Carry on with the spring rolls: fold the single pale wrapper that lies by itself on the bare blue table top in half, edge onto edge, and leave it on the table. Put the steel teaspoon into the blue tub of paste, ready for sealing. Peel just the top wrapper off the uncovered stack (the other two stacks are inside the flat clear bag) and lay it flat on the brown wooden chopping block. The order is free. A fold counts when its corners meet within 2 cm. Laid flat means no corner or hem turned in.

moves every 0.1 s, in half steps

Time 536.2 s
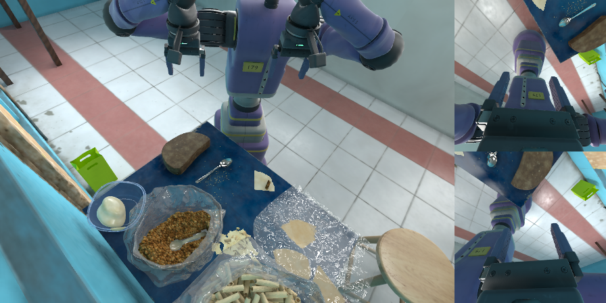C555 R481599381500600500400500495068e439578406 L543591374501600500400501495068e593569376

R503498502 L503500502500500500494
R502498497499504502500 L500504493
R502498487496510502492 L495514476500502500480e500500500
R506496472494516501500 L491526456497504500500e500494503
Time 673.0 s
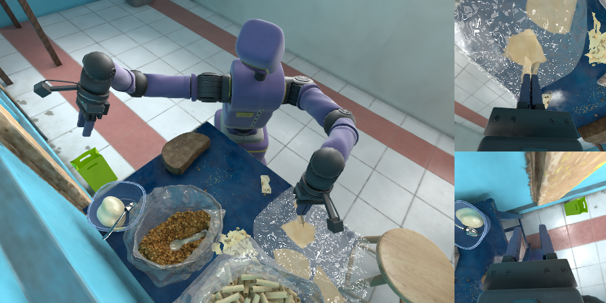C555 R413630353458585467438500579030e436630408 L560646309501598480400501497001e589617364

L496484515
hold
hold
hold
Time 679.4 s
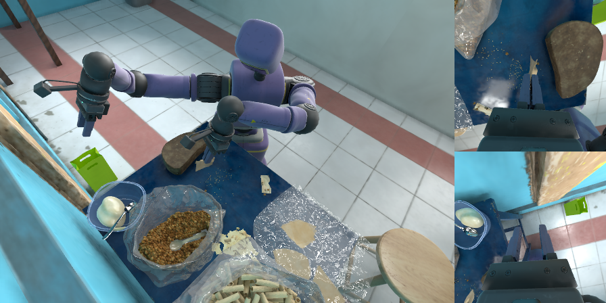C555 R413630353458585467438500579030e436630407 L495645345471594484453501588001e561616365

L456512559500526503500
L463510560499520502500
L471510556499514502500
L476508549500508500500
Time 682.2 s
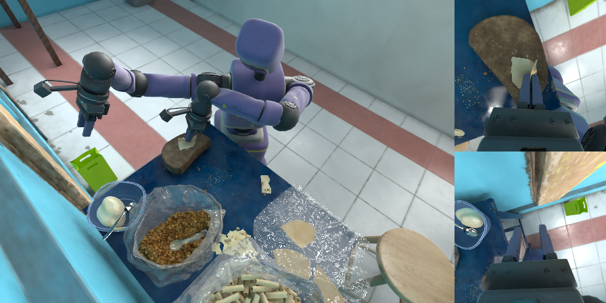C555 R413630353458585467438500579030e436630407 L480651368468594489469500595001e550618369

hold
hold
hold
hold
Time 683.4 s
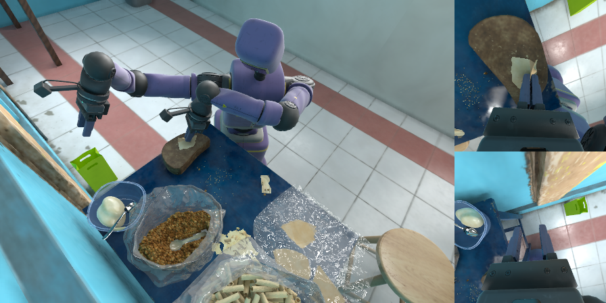C555 R413630353458585467438500579030e436630407 L480651368468594489469500595001e550618369

L500508503500500500514
L500508503500500500506
hold
hold
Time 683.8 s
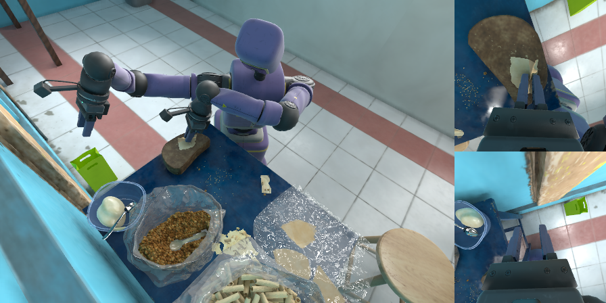C555 R413630353458585467438500579030e436630407 L480651368467594489469500595005e550618369

L502508501500500500505
hold
L502508501498500499507
hold
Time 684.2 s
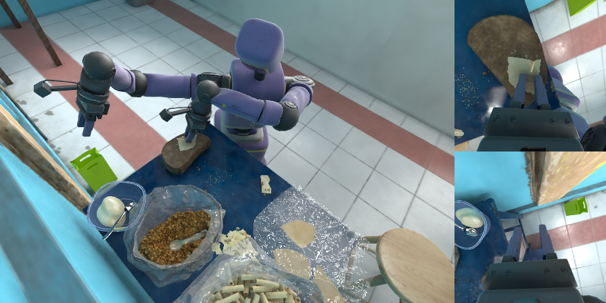C555 R413630353458585467438500579030e436630407 L480651368468594489469500595014e550618369

L503508500500500500505
hold
hold
hold
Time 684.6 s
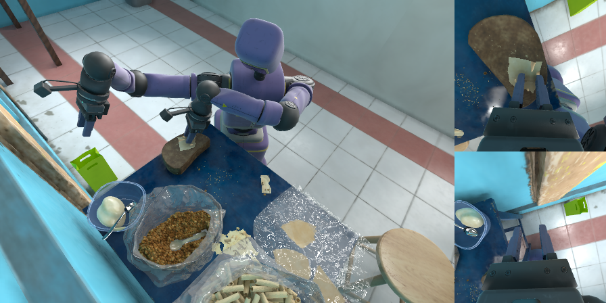C555 R413630353458585467438500579030e436630407 L480651368467594489469500595018e550618369

hold
hold
hold
hold
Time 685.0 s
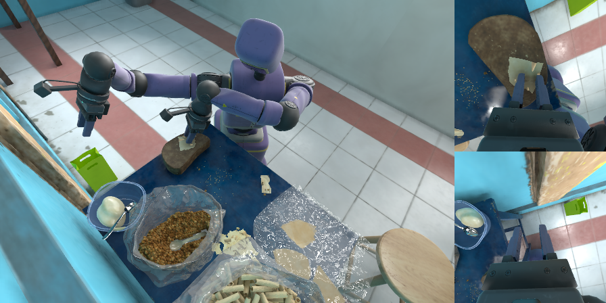C555 R413630353458585467438500579030e436630407 L480651368467594489469500595018e550618369

hold
hold
hold
hold
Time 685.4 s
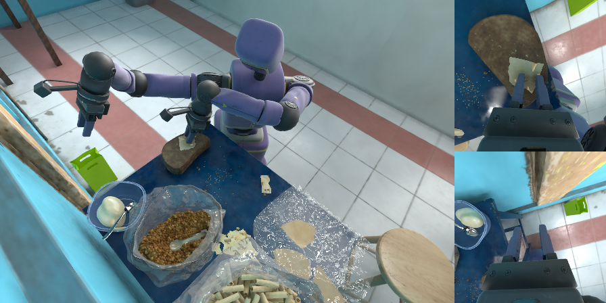C555 R413630353458585467438500578030e436630407 L480651368467594489469500595018e550618369

hold
hold
hold
hold
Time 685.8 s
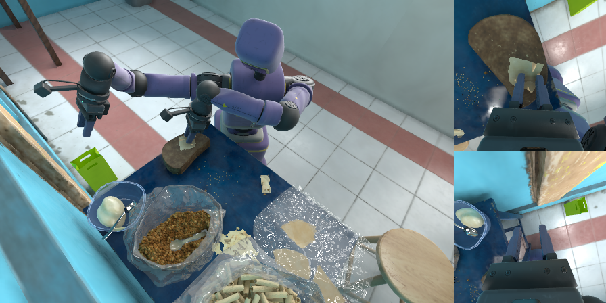C555 R413630353458585467438500579030e436630407 L480651368467594489469500595018e550618369

hold
hold
hold
hold
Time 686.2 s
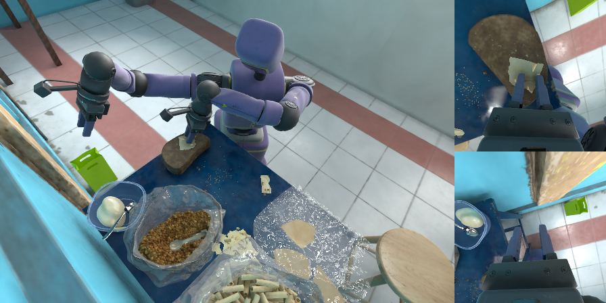C555 R413630353458585467438500579030e436630407 L480651368467594489469500595018e550618369

hold
L502496501
L503482500
L509458502500500503500
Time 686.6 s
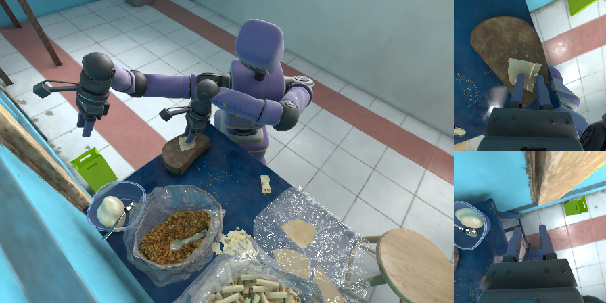C555 R413630353458585467438500579030e436630407 L480650368468594489469500595019e550617369

L516444502499500504500
L517448500496500505500
L512460501
L506478502
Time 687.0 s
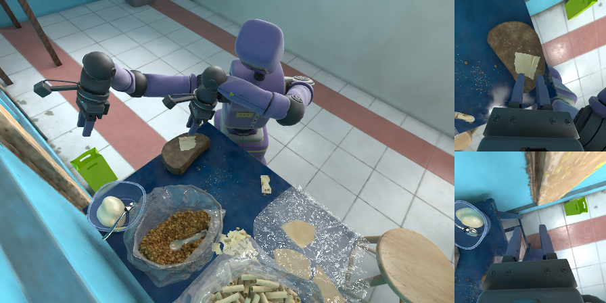C555 R413630353458585467438500579030e436630407 L483639368465593488469501595019e552612370

hold
L503498502
hold
hold
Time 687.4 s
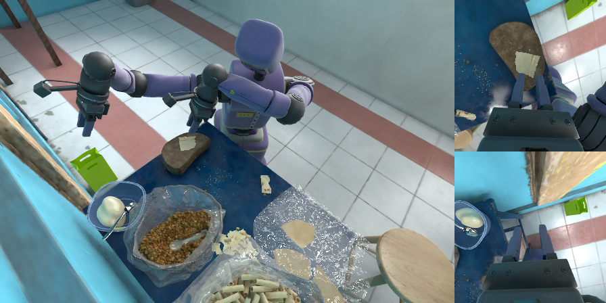C555 R413630353458585467438500579030e436630407 L483638368465593488469501595019e552612370

hold
L502500501
hold
hold
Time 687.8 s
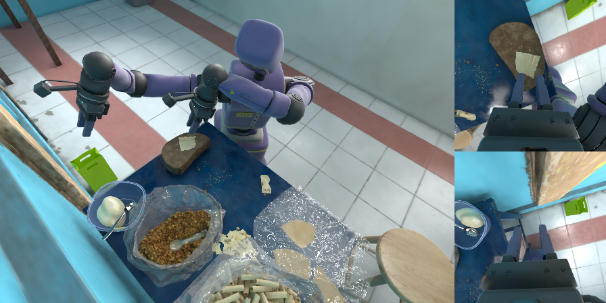C555 R413630353458585467438500579030e436630407 L483638368465593488469501595019e552612370

hold
hold
hold
hold
